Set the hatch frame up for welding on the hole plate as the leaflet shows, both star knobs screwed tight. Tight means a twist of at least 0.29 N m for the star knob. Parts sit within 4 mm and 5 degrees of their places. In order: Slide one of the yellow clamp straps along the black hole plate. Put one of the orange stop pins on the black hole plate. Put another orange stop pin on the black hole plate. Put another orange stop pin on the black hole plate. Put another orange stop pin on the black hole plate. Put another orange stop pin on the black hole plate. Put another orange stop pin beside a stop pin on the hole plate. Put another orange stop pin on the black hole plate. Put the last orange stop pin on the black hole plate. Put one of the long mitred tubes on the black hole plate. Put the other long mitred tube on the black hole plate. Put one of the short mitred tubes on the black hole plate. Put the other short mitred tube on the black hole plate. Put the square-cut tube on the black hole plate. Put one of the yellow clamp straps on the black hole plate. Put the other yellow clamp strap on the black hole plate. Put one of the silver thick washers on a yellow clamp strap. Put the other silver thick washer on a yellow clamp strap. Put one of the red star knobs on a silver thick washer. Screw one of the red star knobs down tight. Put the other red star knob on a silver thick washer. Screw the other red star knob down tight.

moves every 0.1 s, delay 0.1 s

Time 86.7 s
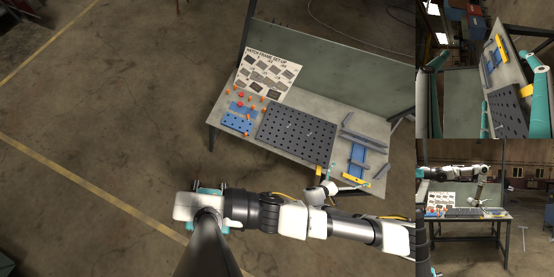C569 R694743282591533525460584537175t500404700i584548699m416548700e640639225

R491495535498519511500e503522505
R483497536497517515500
R473498538496515519500
R464497539494512523500
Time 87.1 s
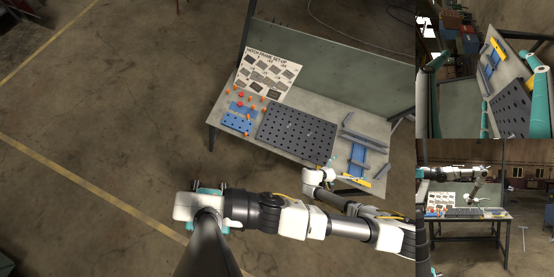C569 R692743291590542508459580543175t500404700i584548699m416548700e641643226

R454497542493508526500
R444495543493503528500
R435491543493499530500
R428486542493494531500
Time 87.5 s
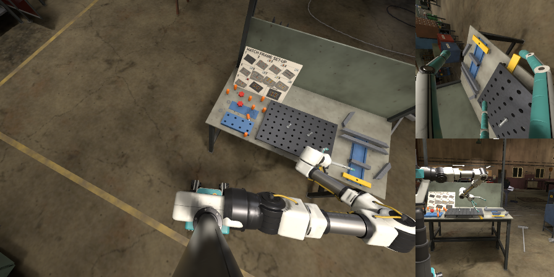C569 R676743305573568495440568543175t500404700i584548699m416548700e642649231

R423481541493490532500
R420476538493486532500
R419470533494483530500
R420467527495480528500
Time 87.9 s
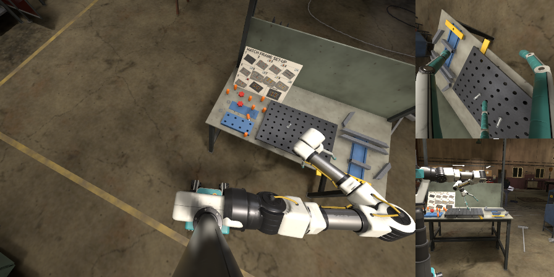C569 R653740317549587495419548532175t500404700i584548699m416548700e642652235

R424464521496479526500
R429464515497479523500
R436464510497479520500
R443467506498480517500e500497509
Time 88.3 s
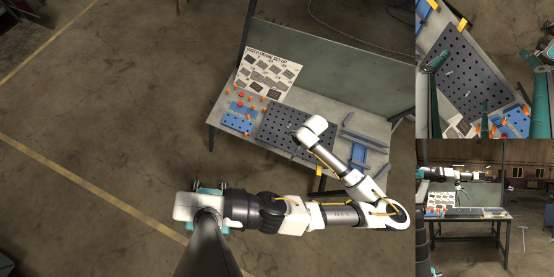C569 R627730325523597498403523510175t500404700i584548699m416548700e643654240

R452470503498482514500
R460475500499485512500
R470480499499489509500
R480486498500492506500
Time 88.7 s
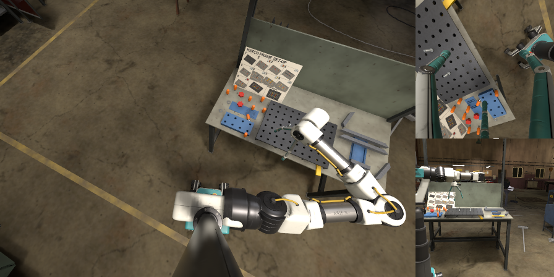C569 R609722327506600499401506488175t500404700i584548699m416548700e643655244

R488491499
hold
R497498499
hold
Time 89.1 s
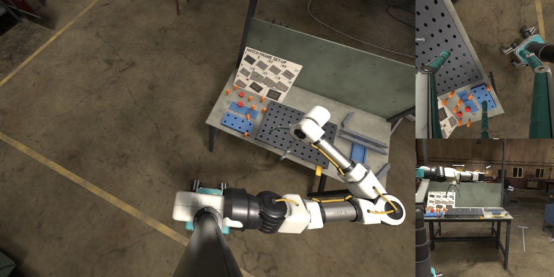C569 R604718327501600500402501481175t500404700i584548699m416548700e643655244

hold
hold
hold
R498499498
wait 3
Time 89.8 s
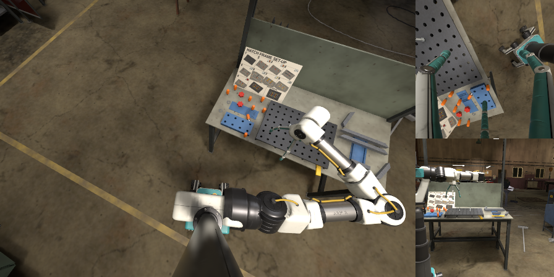C569 R604718327501600500402501481175t500404700i584548699m416548700e643655244

R499499499
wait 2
B501500500
R498499499 B508497500
B520493500
B532489499
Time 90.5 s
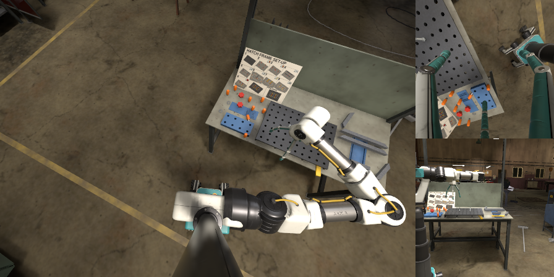C569 R605718328501600500402501481175t500404700i584548699m416548700e645655246

B543486499
B551482500
B557481500
B560480499
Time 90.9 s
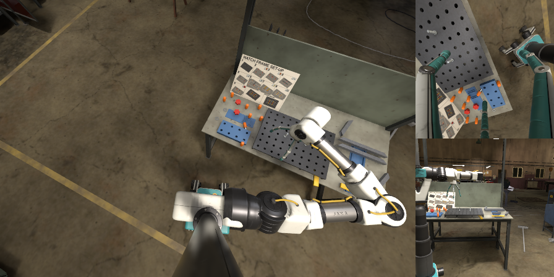C569 R605719327501600500402501482175t500404700i584548699m416548700e644655244

B560480499
B557481500
R497498498500500500500 B551484500
B543486499
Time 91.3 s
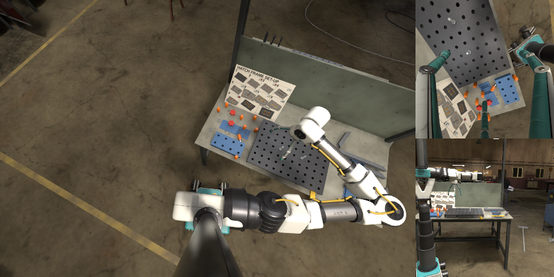C569 R603719326501600499402501482175t500404700i584548699m416548700e641655240

B533489500
B521493500
B509497500
R497497497
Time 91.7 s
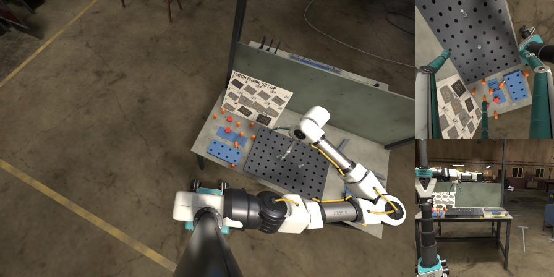C569 R602719326500600499402500482175t500404700i584548699m416548700e641655243

hold
hold
hold
hold
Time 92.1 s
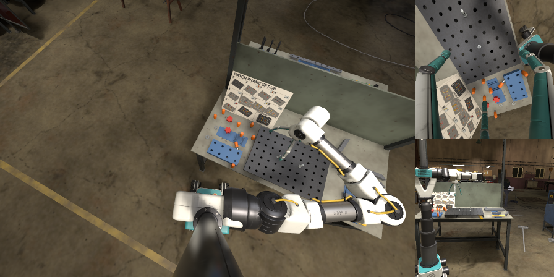C569 R603718327501600499402501481175t500404700i584548699m416548700e643655244

hold
hold
hold
R496502503500499500500t500503500i497499500m503499500
R493506507500498500500t500505501i493496502m507496502
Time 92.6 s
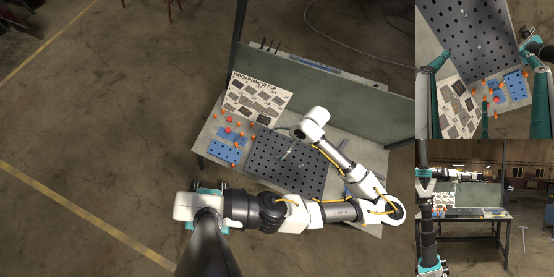C569 R604719327501600499402501482175t500404700i584548699m416548700e643655244

R489511512500496500500t500518504i476487506m523487506
R486515516500495500500t500502500i497499500m502499500
R483518520500494500500t500503498i498499498m501499498
R482520522500493500500t500503497i501500496m499500496
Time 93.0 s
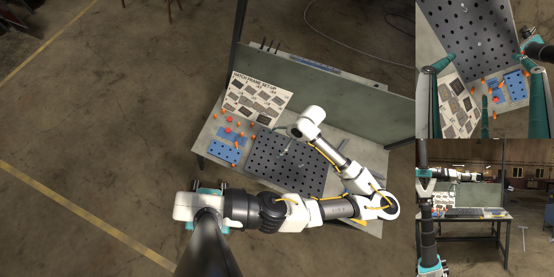C569 R600723331500600499403500477153t500414702i570541702m429541703e642660251

R480522522500493500500t500508499i494496498m505497498
R480523521501493499500t500511499i491495499m508495499
R479523522501493499500t500511500i490494500m509495500
R478523523501493500500t500512500i489494500m510494500
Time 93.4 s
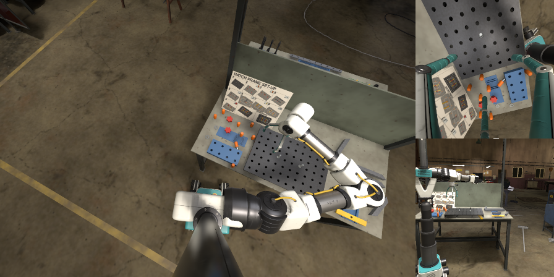C569 R595730338501600499405500470138t500424699i564537699m434538700e640667260

R478524525500493500500t500513500i489494500m510494500
R478524525500493500500t500512500i489494500m510494500
R478524524500492500500t500512500i489494500m510494500
R478523523501492500500t500512500i489494500m510494500
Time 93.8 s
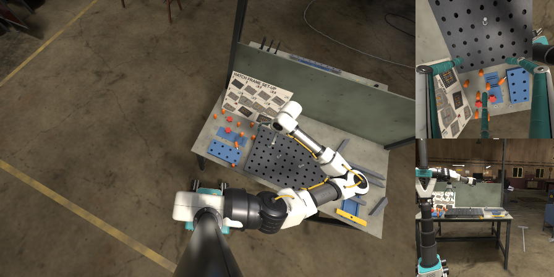C569 R589737345501600499407500463111t500438699i552530699m445532700e637673268

R479523522501493500500t500512500i490494500m510494500
R481524520501493500500t500512500i490494500m510494500
R484527517501493499500t500512500i490494500m510494500
R487531513501493499500t500512500i490494500m510494500
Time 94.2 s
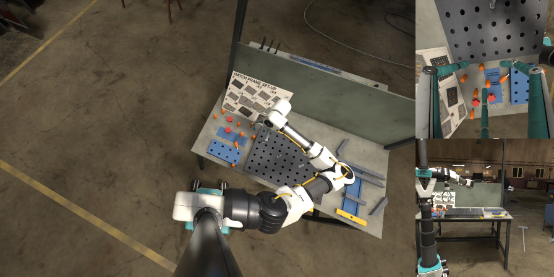C569 R582745353500600499411500455081t500454700i539523699m458524700e632680276

R490534509501494500500t500512500i490494500m511494500
R493534506501494500500t500506500i495497500m511494500
R496531504500495500500t500505500i496497500m510495500
R497526504500496500500t500505500i496497500m505497500
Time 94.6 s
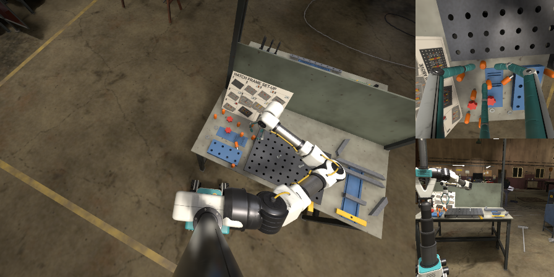C569 R579758357501600499415500448051t500468700i528516699m472516700e628687280

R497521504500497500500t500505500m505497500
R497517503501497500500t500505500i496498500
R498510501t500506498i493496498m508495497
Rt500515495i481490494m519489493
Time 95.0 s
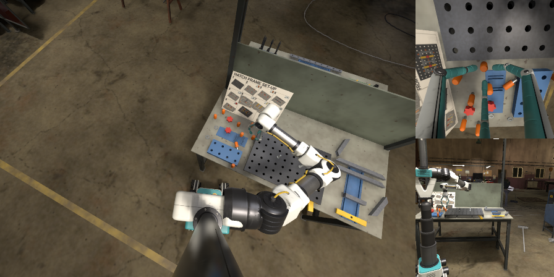C569 R579764358501600499416500445040t500474700i524513699m478513700e627689280

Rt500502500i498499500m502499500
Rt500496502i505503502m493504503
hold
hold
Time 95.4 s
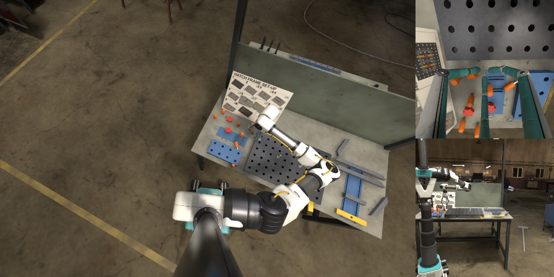C569 R578766358501600500417500444031t500478699i519511699m482510699e627689280

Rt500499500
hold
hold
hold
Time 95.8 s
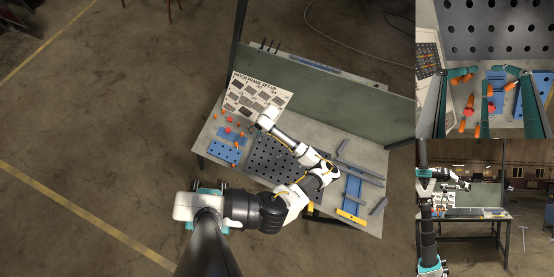C569 R578766358501600500417500444035t500476699i521512699m479512700e627689280

hold
R492496501500501499500t500499500
R485492503500503499500t500498500i502501500m498501500
R476489505500504499500
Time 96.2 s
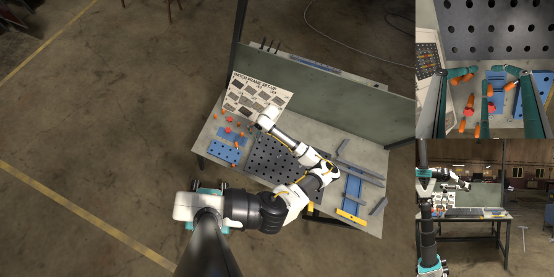C569 R578766359501600500417500445036t500476699i521512699m479512700e627690280

R471488507500505500500
R468491508500505500500e486504520
R466495509500504500500
R467499508500504500500
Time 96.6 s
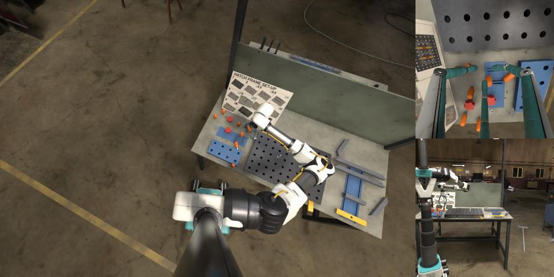C569 R570763361501600500414501449040t500474699i523513699m477513700e623691286

R470501507500503500500
R476501505500503500500
R481501504
R487500502
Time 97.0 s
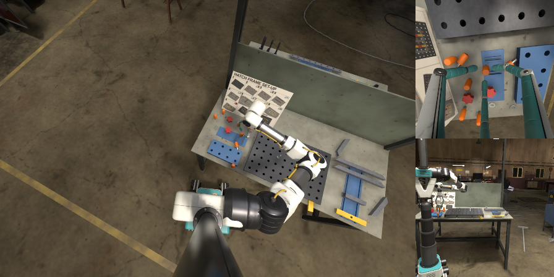C569 R561763364501600499412501452040t500474699i523513699m477513700e618694292

hold
hold
hold
hold
R499504499m501500500
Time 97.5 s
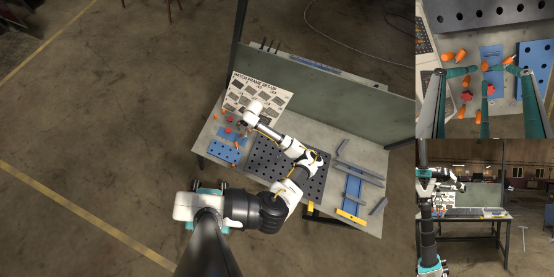C569 R558763364501600499412501453040t500474699i523513699m477513700e616695293

R500509499
R501514498500501500500t500504499i495497499m507496498
R502516499t500502500i499499500m501499500
R501517499t500504499i495497499m505497498
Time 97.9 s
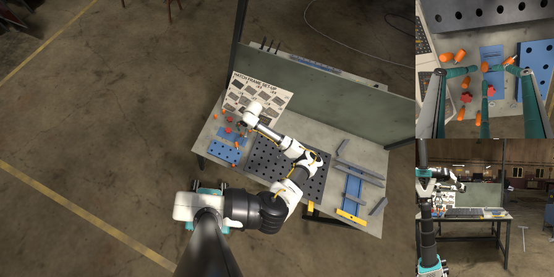C569 R558766364501600499412501453037t500475699i522513699m479512699e616696293

R500518500t500508498i490494497m510494497
R499518500t500500501i500500501m499501501
R499518500
R499515499t500495502i506504503m492505503
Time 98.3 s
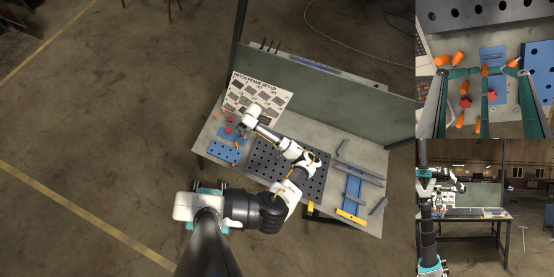C569 R559772364501600499411500454021t500481698i515508697m486508697e615698292

R499511499i503502500m497502500
R500506499i501501500m499500500
hold
hold
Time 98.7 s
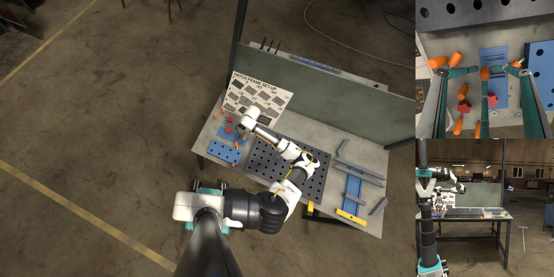C569 R559777364501600499411500454035t500477700i521512700m479512700e615700291

hold
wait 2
R498499499t500502500i498499500m502499500
Rt500505498i494497498m506497498
Rt500503500i498499500m502499500
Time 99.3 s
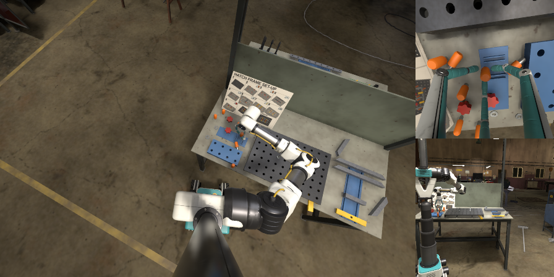C569 R559777364501600499411501454034t500477700i521512700m479512700e615700291

R498498499t500505500i496498500m504498500
Rt500503501i498498501
Rt500505500i496498500m504498500
Rt500501500i496497500m504498500
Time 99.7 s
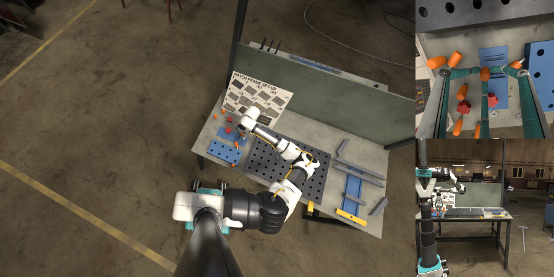C569 R558777364501600499411501454023t500483700i516509700m485509699e615700291

R499499499i500499500m504498500
Rt500505498i494496498m505497498
Rt500513496i485492494m513492495
Rt500519493i478488490m519489491
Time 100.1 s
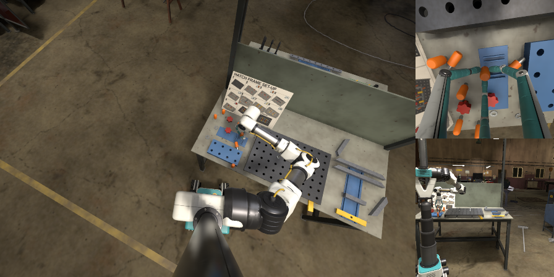C569 R558777364501600499411501454020t500484699i515509700m486508700e615700291

Rt500514496i482490493m516491494
Ri483489493m516491493
hold
R499494499
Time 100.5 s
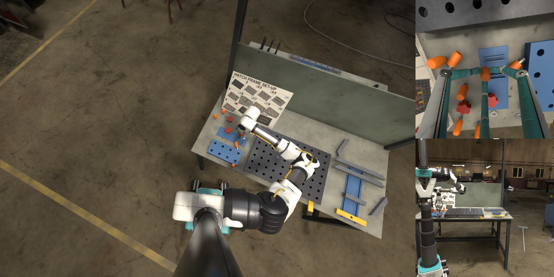C569 R558777364501600499411501454018t500485699i514509699m487508699e615700291

R500486499
R500474499
R499463498
R500453498t500514495i482488492m517491493
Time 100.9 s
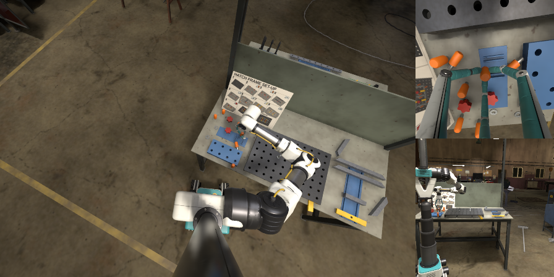C569 R559774364501600499411500454018t500485699i514509699m487508699e615699291

R503448498t500516494i480486491m519489492
R513451496t500518494i477485490m521488491
R526460492499502500500t500518493i476484489m522487490
R540472489499503500500
